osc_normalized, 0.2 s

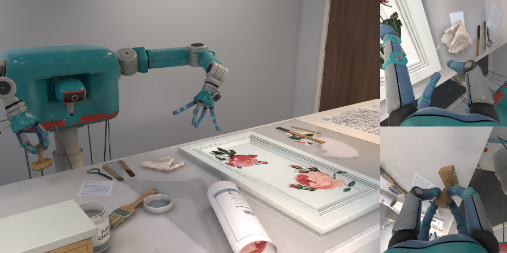R 377 -199 118, 28 32 -91, -75 66 0, 20, tips 0 -16 122, 16 0 122, 0 18 122, -18 0 123. L 455 350 128, 10 -54 -84, 50 -70 51, 22, tips 0 18 123, 93 0 112, 0 -18 123, -94 0 110. Camera 1605 -476 566, -78 54 -30, 57 82 1

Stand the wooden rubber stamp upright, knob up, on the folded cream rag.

[0.051, 0.180, 0.027, -0.001, 0.007, 0.037, 0.92, 0.000, 0.000, 0.000, 0.000, 0.000, 0.000, 0.000, 0.000, 0.000, 0.000, 0.000, 0.000, 0.000, 0.000, 0.000, 0.000, 0.000, 0.000, 0.65, 0.000, 0.000, 0.000, 0.000, 0.000, 0.000, 0.000, 0.000, 0.000, 0.000, 0.000, 0.000]
